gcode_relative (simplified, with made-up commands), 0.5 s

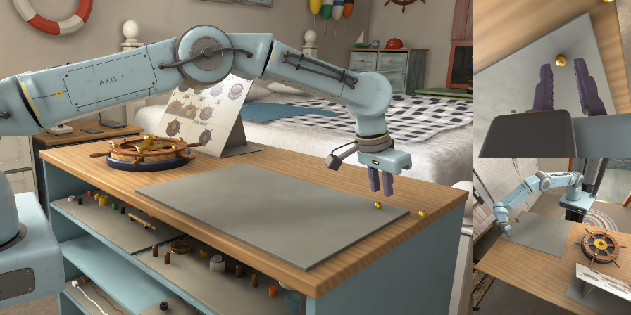R 787 -208 53, 25 -2 -97, -6 -100 0, 24. Base. Camera 95 -767 332, 51 82 -25, 85 -53 1

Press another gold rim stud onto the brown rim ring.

G91 G1 X-0.6 Y0.0 Z-16.9 A0.0 B0.0 C-1.5 S23.7
